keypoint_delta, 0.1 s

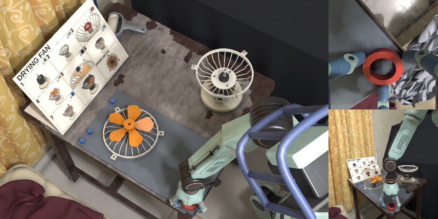R 58 1640 536, 0 100 0, -25 0 -97, 58, tips 0 -36 147, 33 19 147, -32 19 146. Base. Camera 1664, -2 88 48, 100 2 0

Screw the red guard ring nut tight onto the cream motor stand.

R500500500498500492502500508t500505500i496497500m504498500 B500500500
